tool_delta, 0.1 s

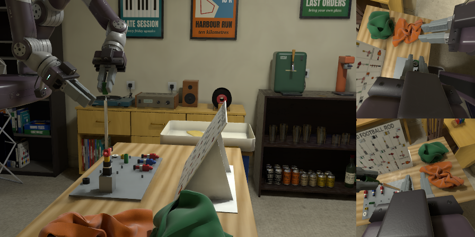R -250 150 981, 77 61 -17, -22 0 -98, 26. L -220 123 1076, -7 77 -64, -99 0 11, 16. Base. Camera 466, 0 20 98, 100 -2 0

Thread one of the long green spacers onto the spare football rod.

R500500500 L498499505500500500493 B500500500
